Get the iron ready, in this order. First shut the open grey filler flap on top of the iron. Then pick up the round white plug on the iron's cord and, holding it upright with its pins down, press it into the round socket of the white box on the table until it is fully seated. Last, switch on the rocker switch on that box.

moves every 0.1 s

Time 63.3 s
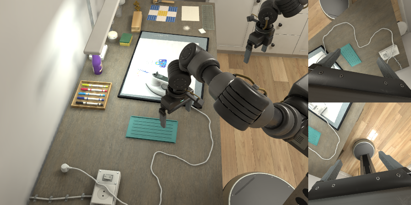C548 R605710506500600500578500562110e668617517 L515713423500600500422500438110e547632369

hold
hold
L500500500501501500500
L498500499502502500500
L497501498504504500500
L495502498506506500500
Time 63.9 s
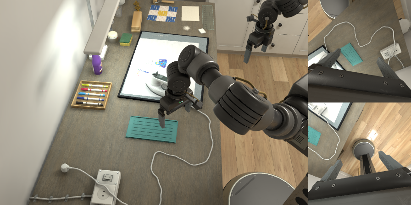C548 R605710506500600500578500562110e668617517 L514714423500600504419503441110e547633367

L494502498508508501500
L493503499509510501500
L493504500511512502500
L492505501512514502500
L491506503514516504500
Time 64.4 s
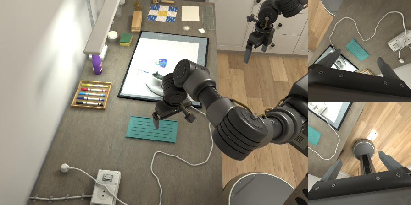C548 R605710506500600500578500562110e668617517 L510715422500598522409509460110e546643356

L491507506515518505500
L491508510516519506500
L491508514517521508500
L491508520518523510500
L492507525518524512500e488545487
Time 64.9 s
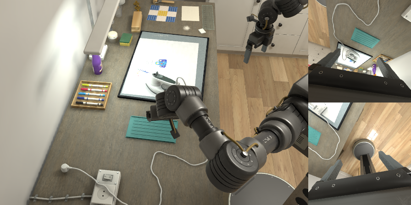C548 R605710506500600500578500562110e668617517 L505719429500587550400502498110e543661344

L494505531519525514500e485548492
L496503538520526516500e482551499
L497501544520526518500e480549507
L500500551519527520500e476548515
L504498556518526522500e475542524
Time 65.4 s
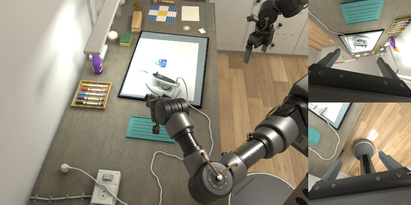C548 R605710506500600500578500562110e668617517 L503721450506567574414466537110e533686345

R501500501 L508497561517525522500e475538532
Re500500499 L513498565516524522500e474532539
L518499567513524522500e473525547
L523500569510523522500e474515554
L526502567507522521500e476508559
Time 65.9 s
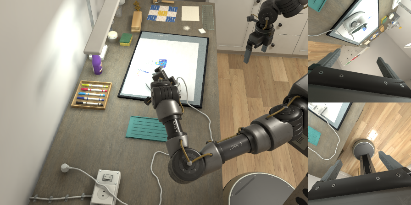C548 R605710506500600500578500562110e668616517 L511720484517553583455429554110e519701366

L529503566504522522500e480499563
L531504562501522523500e484488565
L531505556499521523500e488478562
L528505549497520524500e494472560
L523505543495519526500e499466558
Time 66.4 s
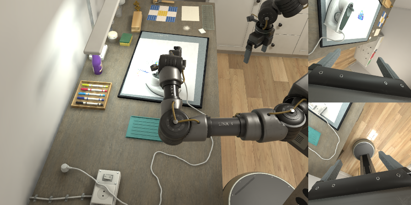C548 R605710506500600500578500562110e668616517 L524723513524563574509423563110e511694398

L518503537494518527500e505459556
L512501530493516527500e509457548
L504499524492514527500e514455544
L497497518491512526500e517455538
L491494513491510525500e520456533
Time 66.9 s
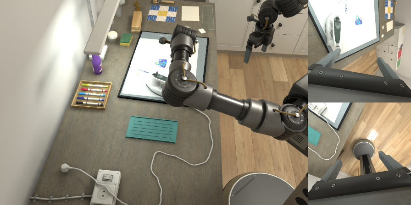C548 R605710506500600500578500562110e668617517 L527723527509580559557448564110e516673423

L485490508491508525500e522457527
L482487505491506523500e523460523
L480484502492504521500e523463519
L480482500493503519500e522468515
L481481498494502517500e520472512
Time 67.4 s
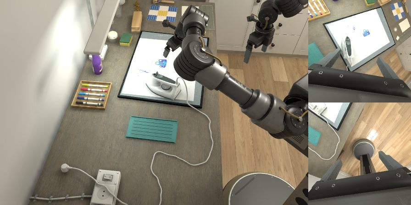C548 R605710506500600500578500562110e668617517 L518715528482587546576482562110e526654434

L482482497494501515500e519476510
L485484497495501512500e516481507
L489487497496500509500e512486505
L492490498498500506500e508490503
L495495499499500503500
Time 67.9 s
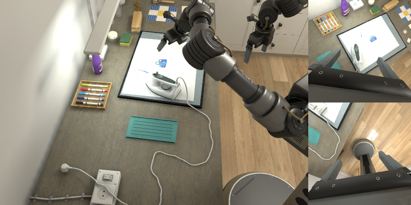C548 R605710506500600500578500562110e668616517 L512709527469586541578499562110e533645437

hold
hold
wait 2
L501499500
R500501500
R500504500e500504501 Le502501500
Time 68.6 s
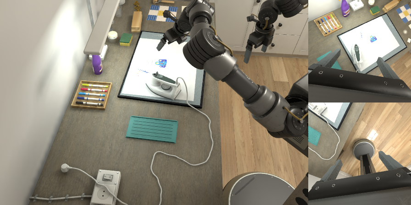C548 R605711506500600500578500562110e668617517 L511708527468586541578500562110e534644437

R500507500e500508501 Le503503500
R500509500e501510500 Le504505500
R500510500e501511500 L500499500e504506500
R500513500e500513500 Le505507500
R500515500e500516500 Le506508500
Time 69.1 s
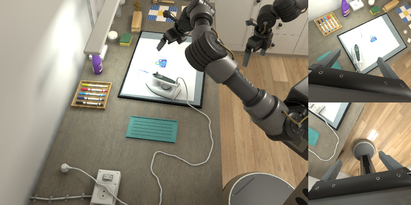C548 R605716506500600500578500562110e668622517 L511708527468586541578500562110e535647437

R501517500e500518500 L500499500e507510501
R501519500e501519500 Le508511501
R500520500e500520499 Le509511501
R500521500e500521499 Le509512501
R500523500e500522500 Le510513502
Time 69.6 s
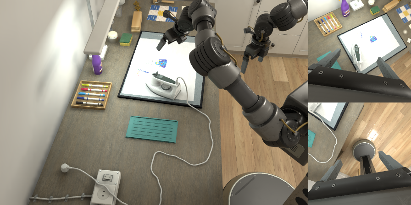C548 R605726506500600500578500562110e668631517 L511708527468586541578500562110e539653437

R500524500e500523501 Le510513502
R500524500e499523501 Le511513503
R500523500e500523501 Le511513503
R500523500e500523500 Le512513504
R501523500e500523500 Le512514505
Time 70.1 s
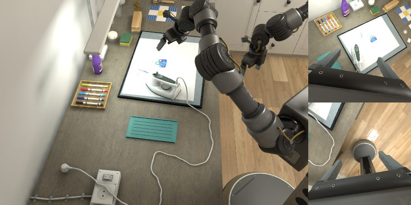C548 R605739506500600500578500562110e668643517 L511708527468586540578500562110e545659439

R501523500e500523500 Le513514505
R500522500e501522500 Le514514506
R500520500e501522499 Le514515507
R500518500e501520499 Le514515508
R500517500e501518500 Le513513507
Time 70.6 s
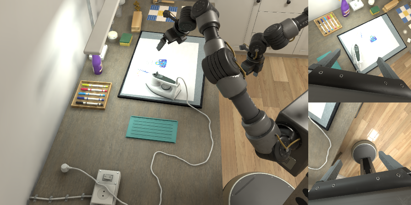C548 R605749506500600500578500562110e668654517 L511708527468586541578499562110e551667442

R500515500e500515500 Le511511507
R500513500e500513500 L500501500e509510506
R500511500e500511500 Le508508505
R500509500e500508500
R501506499e500505500
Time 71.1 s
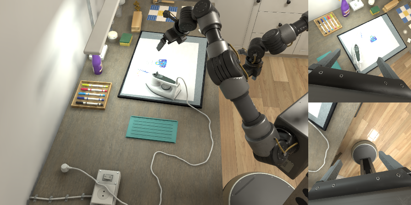C548 R605755506500600500578500562110e668661517 L511708527468586541578499562110e556671444

R501503499e500503500
hold
hold
hold
L499505501499499500460
L498512502499497500460
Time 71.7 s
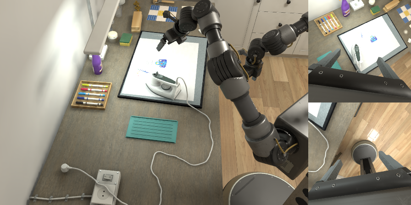C548 R605755506500600500578500562110e668661517 L511709527468586540578500563106e556672445

L497523504499495500460
L495532506499492499460
L493542508498490498460
L492548510498489498460
L492552511498488498460
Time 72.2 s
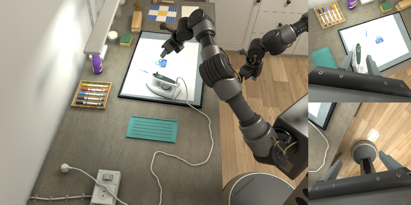C548 R605755506500600500578500562110e668661517 L508726530465588533568500573041e551679450

L492552510498488498460
L492552510498488498500
R500500500 L493551510499488498500
L493545509499489498500
L494537507499491498500
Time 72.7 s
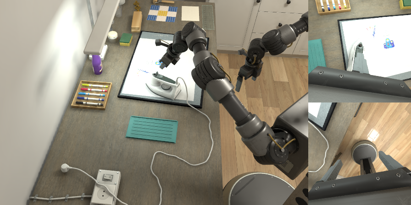C548 R605755506500600500578500562110e668662517 L504753535462590522550500586000e547692460

L496527505499494499500
L498517503500496499500
L499508501
hold
hold
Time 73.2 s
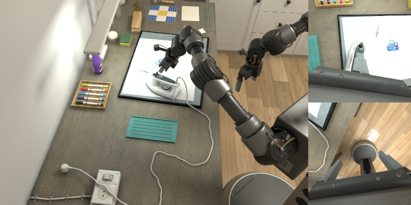C548 R605755506500600500578500562110e668662517 L503760536463591520546500589000e546698464

hold
L500503500
L500506500
L498509500
L496510502
L492508504
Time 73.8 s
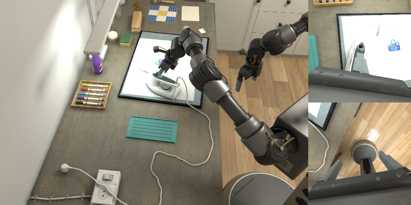C548 R605755506500600500578500562110e668662517 L502763536463591520546500589000e545699464

L489504506
L489502507
L489502507
L490503507
L491504505
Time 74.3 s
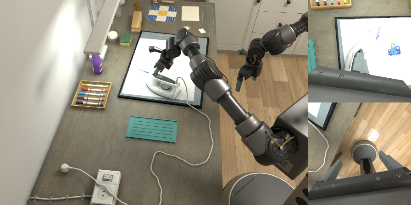C548 R605755506500600500578500562110e668662517 L496765540463591520546500589000e547704470

L493506505
L494506503
L496507503
L497506502
L498504501
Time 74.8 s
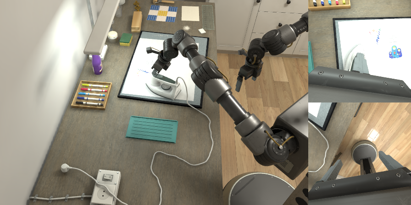C548 R605755506500600500578500562110e668662517 L494768541463591520546499589000e548708473

hold
L502498499
L505492497
L509484494
L512478492
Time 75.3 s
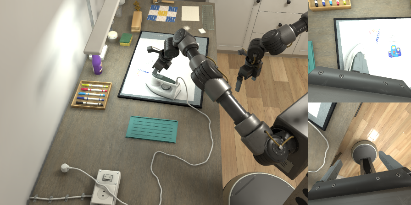C548 R605755506500600500578500562110e668662517 L495765540463591520546500589000e548705471

L511480493
L507486495
L504494498499500500500
hold
hold
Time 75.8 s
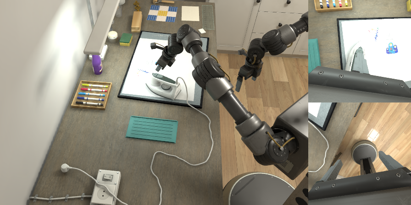C548 R605755506500600500578500562110e668662517 L499759538462591519546500589000e549700468

hold
L496501495500500500540
L491502490501499501540
L483503481502498502540
L477504473502498503540
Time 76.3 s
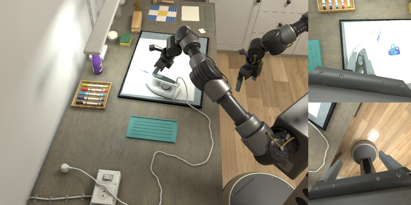C548 R605755506500600500578500562110e668662517 L495760535461590520545500589026e544699463

L470504465502498504536
L466505460502497504500e472495459
L463506458502497504500
L463507456502497504500
L463507457502497505500
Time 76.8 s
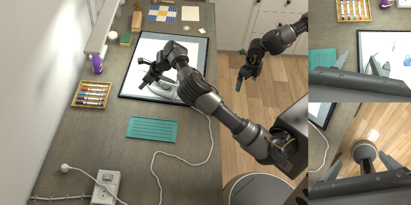C548 R605755506500600500578500562110e668662517 L479763514454586521541500591062e530698443

L463506457502497505500
L463506457502496505500e478512459
L463506456502496504500e479515459
L463507456502497505500e480519460
L463506457502497505500e484518460
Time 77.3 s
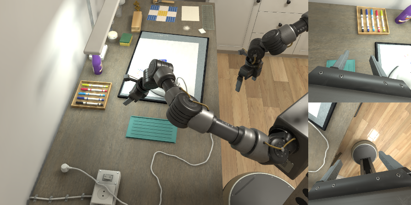C548 R605755506500600500578500562110e668661517 L462766494446582521536500593062e520704421

L464506457502497505500
L463506457502496505500e489519464
L463506457502497505500e491519464
L463507456501497505500e493518467
L463506456501497505500e496514468
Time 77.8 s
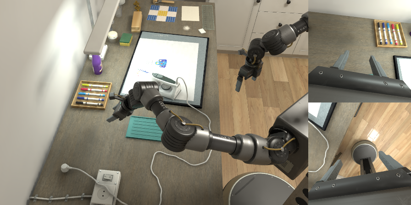C548 R605755506500600500578500562110e668662517 L442769470438576520530500595062e515713403

L464506457502496505500
L463505457502496505500
L463506457501497506500e497520475
L463506456501497506500
L463507456502496505500
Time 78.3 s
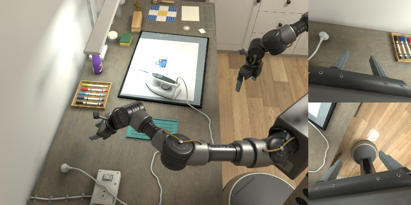C548 R605755506500600500578500562110e668662517 L424773447430569517524500597062e514722390

L464505457502496505500
L465505457501497506500
L464505456501497506500
L464506458501497505500
L467505462501497505500
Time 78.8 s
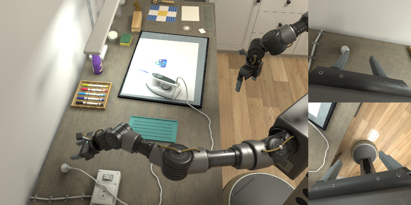C548 R605755506500600500578500562110e668661517 L406776424424563514519500598062e514728385

L473504468501498505500
L481502478501498503500
L488501486500499502500
L494500494
L498499498500500501500
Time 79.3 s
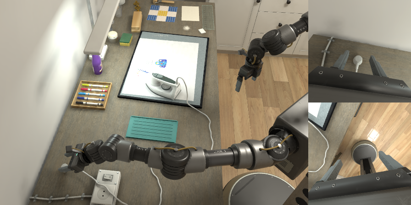C548 R605755506500600500578500562110e668661517 L397777413420559513516500599062e513732388

hold
hold
hold
hold
L500505501
L498510501
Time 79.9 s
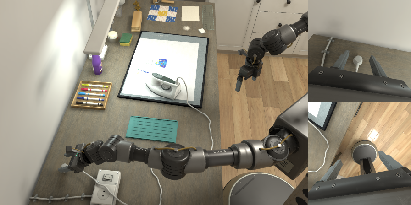C548 R605755506500600500578500562110e668662517 L397778414420559513516500599062e513732388

L496517502
L495522502
L496523502
L498520501
L499513501
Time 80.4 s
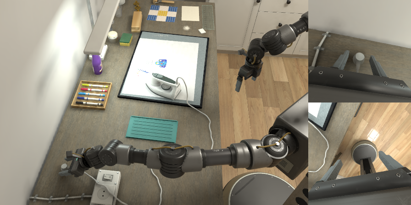C548 R605755506500600500578500562110e668662517 L395788414420559513516500599062e512738393

L500507500
hold
L501501500
hold
hold
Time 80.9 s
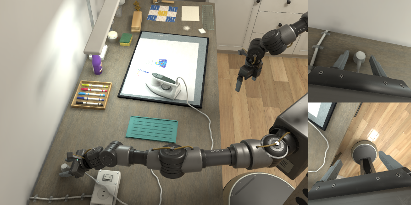C548 R605755506500600500578500562110e668662517 L395790414420559513516500599062e511740393

hold
L500499500500500500460
L500499500500500500460
L500500501500500500460
L500500500500500500460
L500500500500500500490
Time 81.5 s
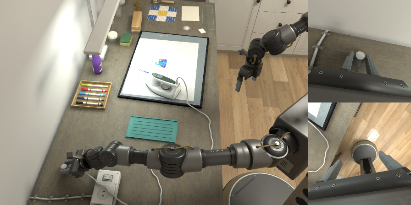C548 R605755506500600500578500562110e668662517 L395790414420559513516500599034e511740393

L500500500500500500490
L501500500500500500490
hold
hold
L500500500
hold
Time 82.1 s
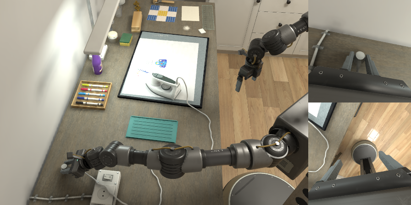C548 R605755506500600500578500562110e668662517 L395790414420559513516500599034e511740393

hold
hold
L500496500
L500491500
L501483500
L502475499
